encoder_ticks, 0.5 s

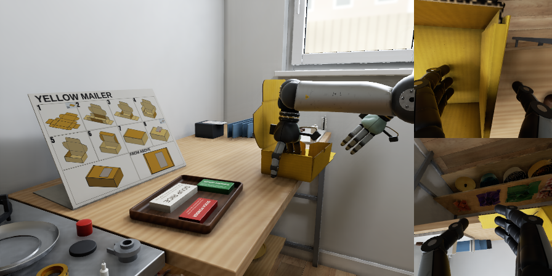R joints 27 69 -105 122 37 -47 -22, 352 -289 884, 61 2 -79, 1 100 3, 45, tips 0 -35 145, 23 29 147, 0 28 147, -23 28 147. L joints 11 -2 -15 85 -50 -97 -26, 480 92 866, 5 9 -99, 1 100 9, 106, tips 0 62 145, 23 -64 146, 0 -61 147, -23 -61 147. Torso joints 917. Base. Camera 173 924 1138, 57 -80 -20, -82 -58 -1
2361,2830,851,3432,2470,1512,1800,45,0,-35,145,23,29,147,0,28,147,-23,28,147,2170,2024,1877,3012,1479,947,1756,106,0,62,145,23,-64,146,0,-61,147,-23,-61,147,917,0,0,2048

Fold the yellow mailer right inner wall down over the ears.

2211,2644,864,3063,2725,1813,1694,41,0,-30,145,23,28,147,0,28,147,-23,27,147,2188,2053,1811,2991,1503,960,1803,106,0,62,145,23,-69,146,0,-61,147,-23,-61,146,916,0,0,2048
